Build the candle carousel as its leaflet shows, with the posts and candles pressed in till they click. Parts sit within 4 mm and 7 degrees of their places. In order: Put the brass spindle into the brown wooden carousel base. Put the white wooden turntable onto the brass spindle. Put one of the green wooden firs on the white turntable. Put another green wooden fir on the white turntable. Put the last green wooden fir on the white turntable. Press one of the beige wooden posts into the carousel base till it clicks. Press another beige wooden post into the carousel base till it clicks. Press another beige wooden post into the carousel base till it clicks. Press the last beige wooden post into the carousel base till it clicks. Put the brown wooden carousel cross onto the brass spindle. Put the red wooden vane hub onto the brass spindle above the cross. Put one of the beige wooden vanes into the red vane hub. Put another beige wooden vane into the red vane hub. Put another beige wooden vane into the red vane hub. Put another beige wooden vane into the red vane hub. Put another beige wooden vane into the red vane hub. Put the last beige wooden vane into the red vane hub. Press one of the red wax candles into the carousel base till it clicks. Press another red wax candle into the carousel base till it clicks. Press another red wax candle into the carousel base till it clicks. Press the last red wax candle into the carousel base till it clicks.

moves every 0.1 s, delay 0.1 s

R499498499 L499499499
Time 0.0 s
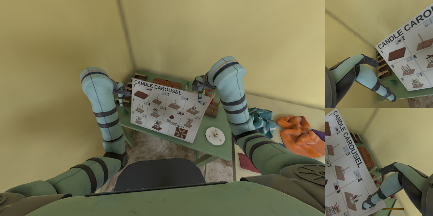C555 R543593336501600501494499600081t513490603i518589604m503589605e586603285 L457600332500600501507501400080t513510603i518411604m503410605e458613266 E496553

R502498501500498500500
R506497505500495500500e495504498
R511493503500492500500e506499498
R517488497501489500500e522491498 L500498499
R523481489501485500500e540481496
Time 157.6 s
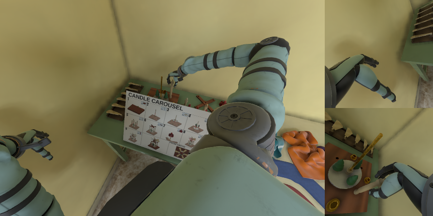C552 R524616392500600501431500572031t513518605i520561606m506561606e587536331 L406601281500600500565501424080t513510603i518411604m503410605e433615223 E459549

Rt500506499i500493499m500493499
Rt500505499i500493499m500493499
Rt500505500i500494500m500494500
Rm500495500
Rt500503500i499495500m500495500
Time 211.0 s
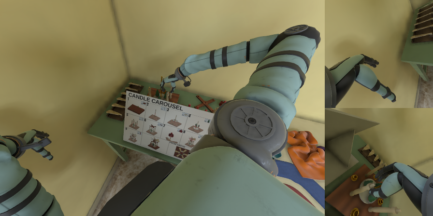C552 R515606365500600501405499532030t513518605i520561605m505561605e592527325 L406601281500600500565501424080t513510603i518411604m503410605e433615223 E459549

R500495499
hold
hold
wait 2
R499498498
R497498497500499500500
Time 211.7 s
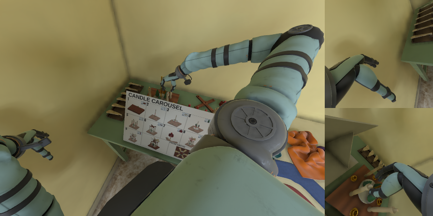C552 R515604365500600501405500532030t513518605i520561605m505561605e593527324 L406601281500600500565501424080t513510603i518411604m503410605e433615223 E459549

R495497496500497499500
R494497496500496499500
R492498495500496499500
R490498493500496498500e496506506
R489498491499495498500e495508507
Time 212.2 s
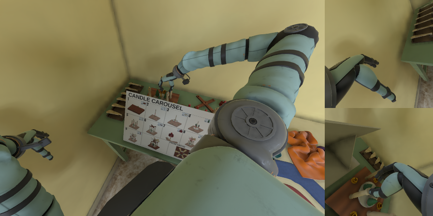C552 R512604363501600501403501526030t513518605i520561605m505561605e591527326 L406601281500600500565501424080t513510603i518411604m503410605e433615223 E459549

R489499490499494499500e495509507
R487498489499493499500e496511507
R487499488498494499500e496513507
R488498488498494500500e499514505
R490497487498495501500e500518504
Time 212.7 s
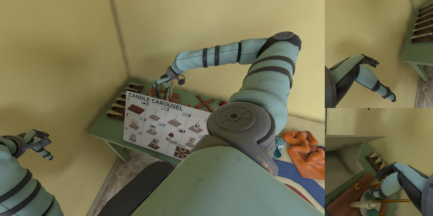C552 R505604358504600498401504515030t513518605i520561605m505561605e589532329 L406601281500600500565501424080t513510603i518411604m503410605e433615223 E459549

R493496488498496502500e502519502
R496495490498497502500e505521500
R499494491498498503500e506521498
R503492494498499503500e511519494
R508491496499501502500e513521492
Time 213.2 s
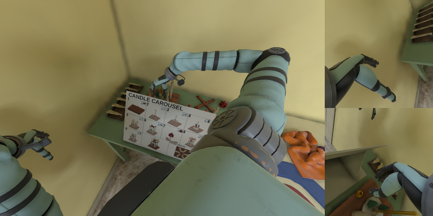C552 R503602353501600494400501508030t513518605i520561605m505561605e591542329 L406601281500600500565500424080t513510603i518411604m503410605e432615222 E459549

R513490499500502502500e515519490
R517488502501503502500e516515487
R520488503501504501500e516512486
R523488504501505500500e516509485
R525487505502506500500e516506484
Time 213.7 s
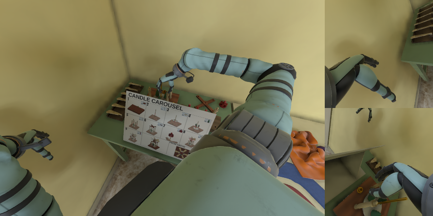C552 R511597354497600494401498514030t513518605i520561605m505561605e599550322 L406601281500600500565501424080t513510603i518411604m503410605e432615222 E459549

R525487505502506499500
R524488504502505498500
R521488504503505498500e511499487
R518489503503504498500e509497489 Le501499500
R515491501502503498500e507497492
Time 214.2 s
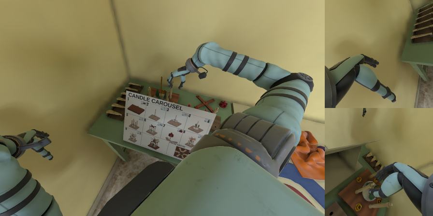C552 R525591358498600499403498524030t513518605i520561605m505561605e607553313 L406601281500600500565501424080t513510603i518411604m503410605e432615222 E459549

R511493501501503499500e505498495
R506495500e503496495
R502497499e501497498
Re500500501
R500498499
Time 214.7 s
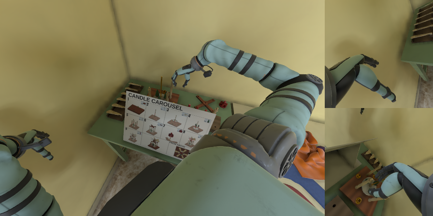C552 R529589358499600500404499527030t513518605i520561605m505561605e610552310 L406601281500600500565500424080t513510603i518411604m503410605e432615222 E459549

hold
hold
hold
R506490495
R514481493500499499500
R522475489500497500500
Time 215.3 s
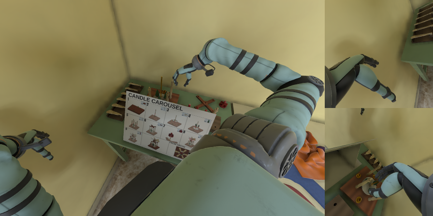C552 R531587358499600500404499527030t513518605i520561605m505561605e610552309 L406601281500600500565500424080t513510603i518411604m503410605e432615222 E459549

R529474486500496500500
R535478484500496499500
R538485483500496499500
R540495482500496499500
R541504482500496499500
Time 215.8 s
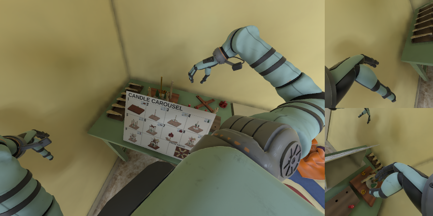C552 R549577350499600501402499521030t513518605i519561605m505561605e616557298 L406601281500600500565501424080t513510603i518411604m503410605e432615222 E459549

R541514481500496500500
R539522480499497500500
R536528481499498499500
R532531482500498499500
R527530484
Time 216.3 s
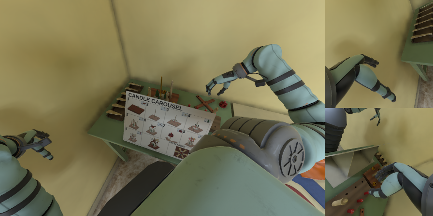C552 R568587342499600501401498516030t513518605i519561605m505561605e621568279 L406601281500600500565501424080t513510603i518411604m503410605e432615223 E459549

R522526486
R516520489499500499500
R510513492
R504506495
R501501498
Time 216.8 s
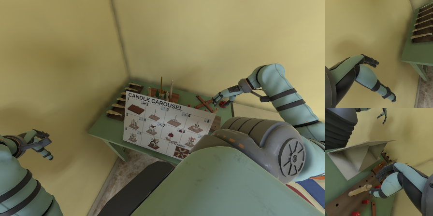C552 R579601335499600501401499515030t513518605i519561605m505561605e619576267 L406601281500600500565501424080t513510603i518411604m503410605e432615223 E459549

hold
hold
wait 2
R499507499e496510500
R499516499
R499521499
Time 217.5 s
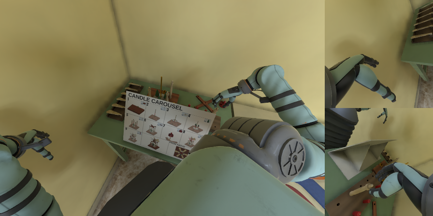C552 R580601335499600501401499514030t513518605i519561605m505561605e619578267 L406601281500600500565501424080t513510603i518411604m503410605e432615223 E459549

R500523499t500504500i500498500m500497500
R500520499t500506500i500496500m500495500
R500514500t500506500m500495500
R500506499t500505500i501496500m500495500
Rt500504500i501496500m500495500
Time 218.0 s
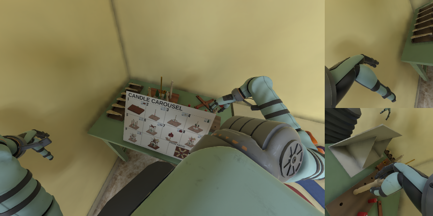C552 R580614335499600501401499514022t513523605i519558605m505557605e615585266 L406601281500600500565501424080t513510603i518411604m503410605e432615223 E459549

Rt500505500i500496500m500495500
Rt500505500i500496500m500495500
Rt500505500i500496500m500495500
Rt500505500i500496500m500495500
Rt500500499i500496500m500499499
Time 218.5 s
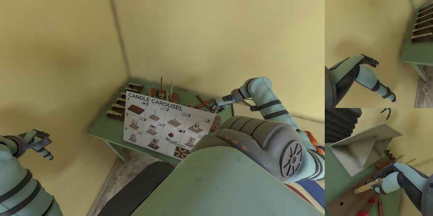C552 R580615335499600501401499514009t513529605i520552605m505550606e615585265 L406601281500600500565501424080t513510603i518411604m503410605e432615223 E459549

Rt500500499i500495500m500500499
Rt500505499i499500500m500497499
hold
Rt500505499
R500492499
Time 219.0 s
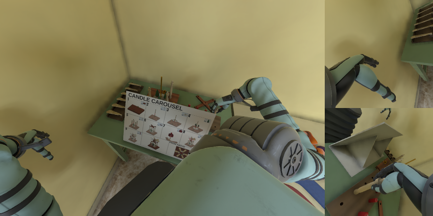C552 R580615335499600501401499515007t513530605i520550606m506548606e615585265 L406601281500600500565501424080t513510603i518411604m503410605e432615223 E459549

R499486498
R498483499
R496481501e504492506
R490480505
R482478510
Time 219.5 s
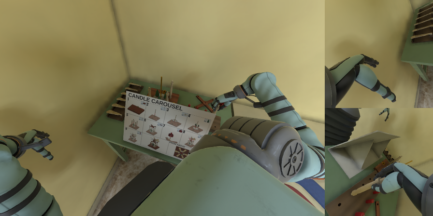C552 R579608335500600501401499515007t513531605i520551606m506548606e617581267 L406601281500600500565501424080t513510603i518411604m503410605e432615223 E459549

R473476516501499500500
R466474520
R462474524501499501500
R460476526e492488545
R460477527501499501500e489487545
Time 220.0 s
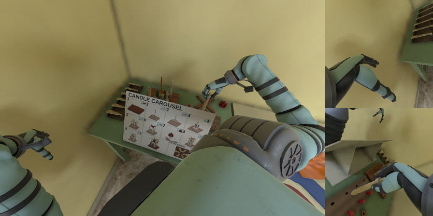C552 R564595345500600501401499513006t513531605i520551606m506548606e618573284 L406601281500600500565501424080t513510603i518411604m503410605e432615223 E459549

R461478529501499502500e486483545
R462479530e483482543
R463480531501499501500
R463481532502499501500
R462482532502499502500
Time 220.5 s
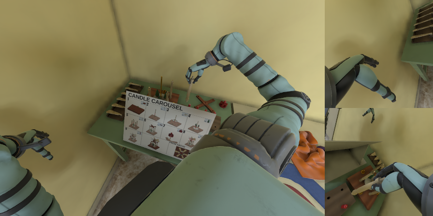C552 R542584362499600501401498511006t513531605i520551606m506548606e610562308 L406601281500600500565501424080t513510603i518411604m503410605e432615223 E459549

R461485533
R461488535e466480535
R463491537502500502500e462497534
R463496536502499502500e457513533
R462504534502499502500e454520530
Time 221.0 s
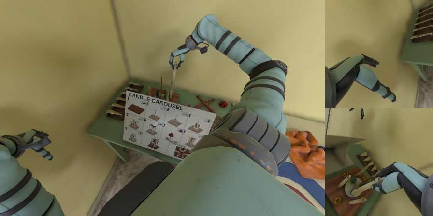C552 R522578382497600501401497510006t513531605i520551606m506548606e593551328 L406601281500600500566501424080t513510603i518411604m503410605e433615223 E459549

R461512531502499502500
R466521526502499501500
R472528522
R478536516
R482542510502499500500
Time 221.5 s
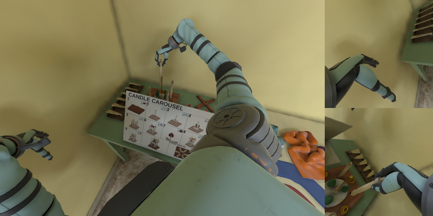C552 R505585397495600502400495508006t513531605i520551606m506547606e569561341 L406601280500600500565501424080t513510603i518411604m503410605e433615223 E459549

R487542504
R491537500
R494527498
R497518497
R499508497
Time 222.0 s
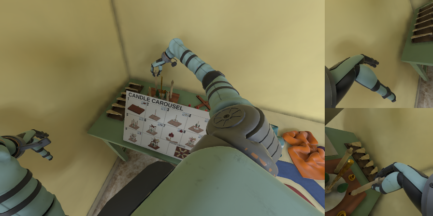C552 R497606401495600503400495507006t513531605i520551606m506547606e561571341 L406601280500600500565501424080t513510603i518411604m503410605e433615223 E459549

hold
hold
hold
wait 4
R500499499500500501500
R500500499500500502500
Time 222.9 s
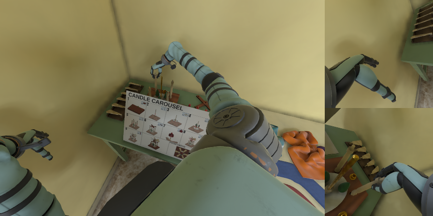C552 R497610401495600504400495507006t513531605i520551606m506547606e561572340 L406601280500600500565501424080t513510603i518411604m503410605e433615223 E459549

R500502498
R500502498
hold
hold
R500498498
hold
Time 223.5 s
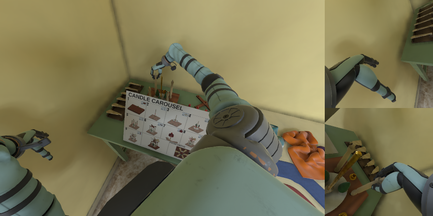C552 R497611401494600503400493507006t513531605i520551606m506547606e561573340 L406601280500600500565501424080t513510603i518411604m503410605e433615223 E459549

hold
R500499498
R500500498
R500501498
R500502498
R500502498
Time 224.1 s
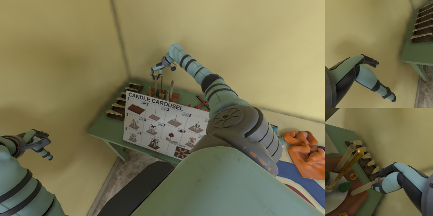C552 R497612401494600503400493507006t513531605i520551606m506547606e561574340 L406601280500600500565501424080t513510603i518411604m503410605e433615223 E459549

R500502498
hold
hold
hold
R500501498
R500503498
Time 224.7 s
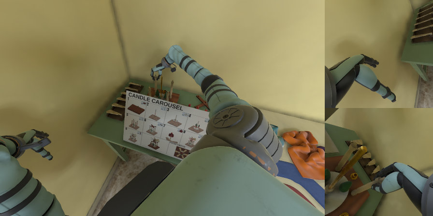C552 R497614401494600503400493507006t513531605i520551606m506547606e561575339 L406601280500600500565501424080t513510603i518411604m503410605e433615223 E459549

R500504499
R500503499
hold
hold
R500499498t500504499i500496499
R500500498t500508498i500495498m500497499
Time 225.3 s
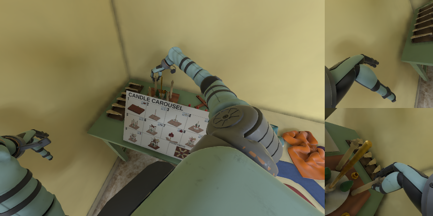C552 R497616401493600503400493507006t513531605i520551606m506547606e560576339 L406601281500600500565501424080t513510603i518411604m503410605e433615223 E459549

R500504499i499494498
R500507499i499495498
Rt501508497
R499502498500500500500t503508497
hold
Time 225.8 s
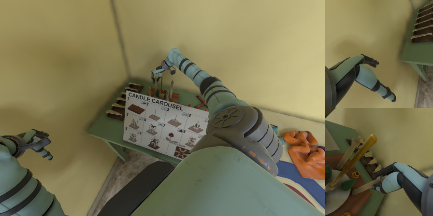C552 R497618401493600503400493507003t511532604i520551605m506545605e560577339 L406601281500600500565501424080t513510603i518411604m503410605e433615223 E459549

hold
R500497498t504507498i499496499
R500495498t504506499m500501500
R499493498
R499491498
Rt503506498i499494498
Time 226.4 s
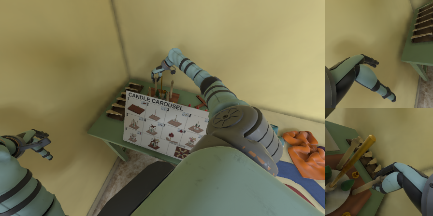C552 R497617401494600503400493507004t512532605i520551605m506545605e560576339 L406601280500600500565500424080t513510603i518411604m503410605e433615222 E459549

Rt502506498i499495498m500498499
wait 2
Rt501503499i500498500m499500500
Rt500501500i500500501m500501500
Rt500499500i500501500m500502500
Rt500499500i500502500m501503501
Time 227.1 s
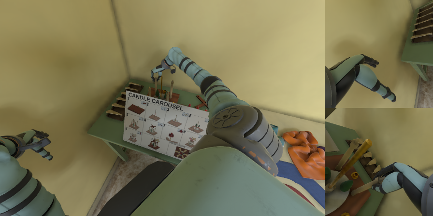C552 R497616401493600503400493507005t512530605i520551606m505545604e560576339 L406601280500600500565501424080t513510603i518411604m503410605e433615223 E459549

Rt500498499i500503499m500503500
Rt501497500i500503500m500503500
Rt501490500i500508500m500510500
Rt501488499i500509500m500512500
Rt500492500i500506500m500510501
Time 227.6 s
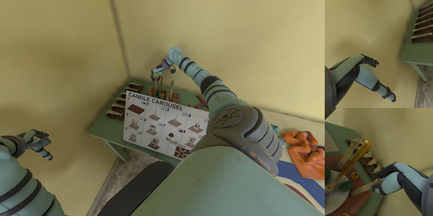C552 R497616401493600503400493507012t512527605i520555605m505549604e560576339 L406601280500600500565501424080t513510603i518411604m503410605e433615223 E459549

Ri500501500
hold
hold
R500495498
R500489498
R500483498
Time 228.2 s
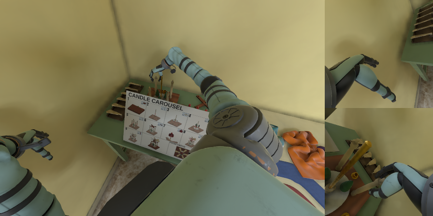C552 R497616401493600503400493507031t513517605i520561605m506561605e561576339 L406601280500600500565501424080t513510603i518411604m503410605e433615223 E459549

R500478497
R500477497
R501478498
R501484499
hold
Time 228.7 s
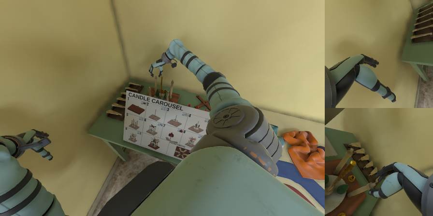C552 R497606401493600504400493507031t513517605i520561605m506561605e562571340 L406601280500600500565501424080t513510603i518411604m503410605e433615223 E459549

hold
hold
R508489498t500496500i500505500m500505500
R518480497t500490500i500510500m500510500
R528478497500501500500t500485500i500515500m500515500
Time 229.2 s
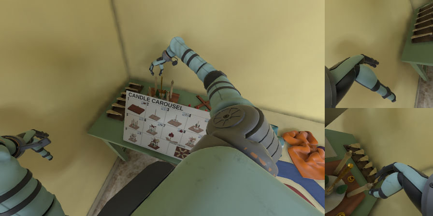C552 R499602401493600503400493507032t512517605i520562605m506562606e564570340 L406601280500600500565500424080t513510603i518411604m503410605e434615223 E459549

R536481497499502500500
R544488497499503499500
R549497498500504499500
R551506497500504499500
R551514496499504499500
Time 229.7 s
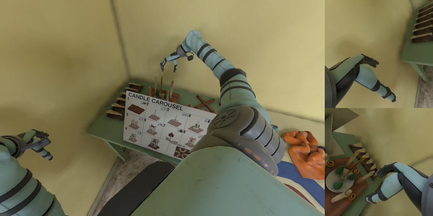C552 R520596400494600503401494512062t512502605i520576605m506576606e579564336 L406601280500600500565501424080t513510603i518411604m503410605e433615223 E459549

R549519495499504499500
R547521494499504498500
R546524492499504498500
R545526491499504499500
R545528489500504499500
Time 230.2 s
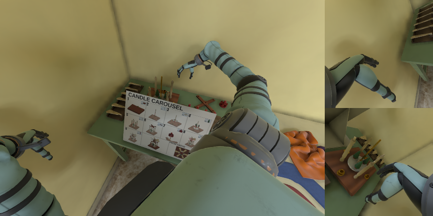C552 R547607398496600502402495519062t512502605i520576605m506577606e593566326 L406601281500600500565501424080t513510603i518411604m503410605e433615223 E459549

R544528487500504498500
R543528486499504498500
R542528485499504498500
R541528484499504498500e510508485
R539529483499504499500e508508486
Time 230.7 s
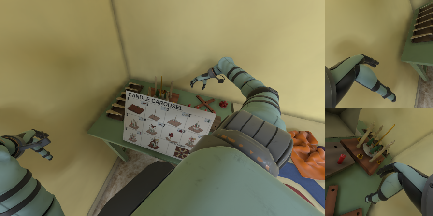C552 R571624392498600502404497527062t512502605i520576605m506577606e601571316 L406601281500600500565501424080t513510603i518411604m503410605e433615223 E459549

R535527484500503499500
R529524487
R522519490
R515513493
R508506496
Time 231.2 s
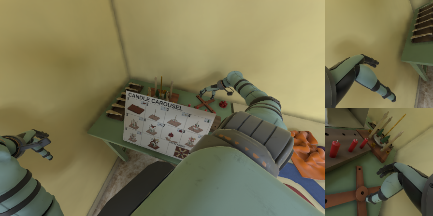C552 R589639385499600501405498531062t512502605i520576605m506577606e603577311 L406601281500600500565501424080t513510603i518411604m503410605e432615223 E459549

hold
hold
hold
hold
R499505499
R499513499
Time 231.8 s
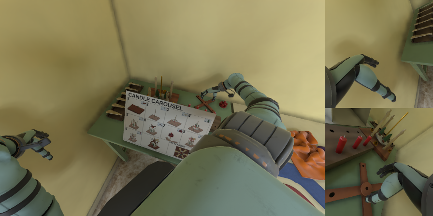C552 R591641384499600501405499531062t512502605i520576605m506577606e603578311 L406601281500600500565501424080t513510603i518411604m503410605e432615223 E459549

R500519500
R500521499500501499500t500501500i500497500m500497500
R500518499t500503500i500495500m500495500
R500513499i500495500
R500506499t500504500i500495500m500495500
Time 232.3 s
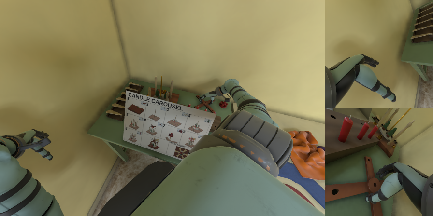C552 R591652384499600501405499532057t513503605i520573605m506573606e597583314 L406601281500600500565501424080t513510603i518411604m503410605e432615222 E459549

R499500498500500500500i500495500m500495500
Rt500503500i500495500m500495500
Rt500503500i500495500m500495500
Rt500503500i500495500m500494500
R500498499t500504500i500495500m500494500
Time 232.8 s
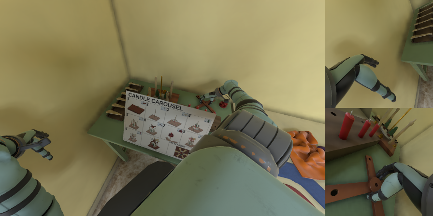C552 R591653384499600501405499532046t513507605i520566605m506566606e596584315 L406601281500600500565501424080t513510603i518411604m503410605e432615223 E459549

Rt500499500i500499500m500499500
Rt500504500i500499500m500499499
R500497498t500509499i499497499m500497498
R499491498
R498483500t501509499i500495499m499496499
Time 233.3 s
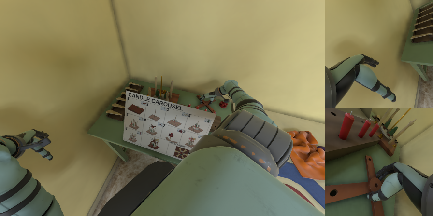C552 R591653384500600501405499532043t512508605i520564605m506564605e596584315 L406601281500600500565501424080t513510603i518411604m503410605e432615223 E459549

R493476504m499495500
R487472507
R478467510
R471461512
R468459511
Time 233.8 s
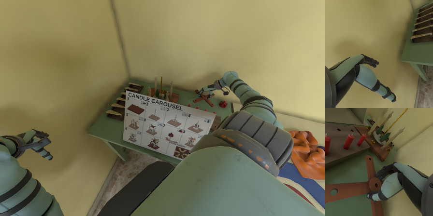C552 R585641388500600501405500532042t513509604i520563605m506563606e600579314 L406601281500600500565501424080t513510603i518411604m503410605e432615223 E459549

R466458509e502478508
R465457507
R464456504
R464458502
R463459501500501501500
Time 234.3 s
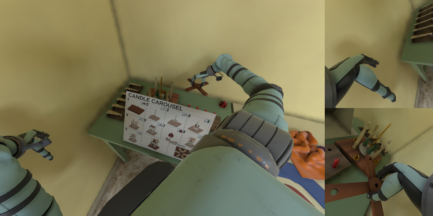C552 R564616394500600501405500532042t513509604i520563605m506563606e601567318 L406601281500600500565501424080t513510603i518411604m503410605e432615222 E459549

R462460500t499509500i500496500
R462461499
R462463497
R462464497
R460466496
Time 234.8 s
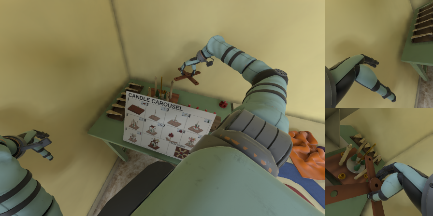C552 R543596394500600501406500533042t512509605i520563605m506563606e598556323 L406601281500600500565501424080t513510603i518411604m503410605e432615222 E459549

R458470494
R457477493
R456485493
R460495492
R466504492
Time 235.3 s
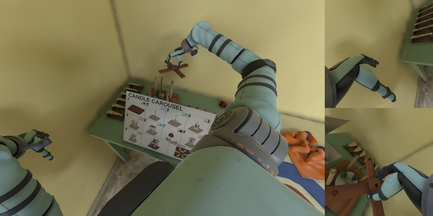C552 R522585392500600501406500533042t512509605i520563605m506563606e590552331 L406601281500600500565501424080t513510603i518411604m503410605e432615222 E459549

R475509494
R484509496
R492504498
R498500498t502509499
hold
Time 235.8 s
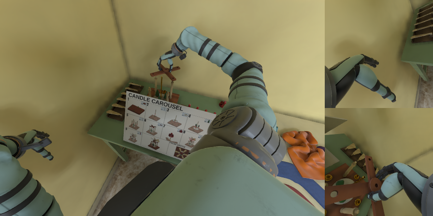C552 R510589390500600501406499533042t512509605i520563605m506563606e584556334 L406601281500600500565501424080t513510603i518411604m503410605e432615222 E459549

hold
hold
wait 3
R495498493
R491499487501500500500t499508499m499495498
R490500485
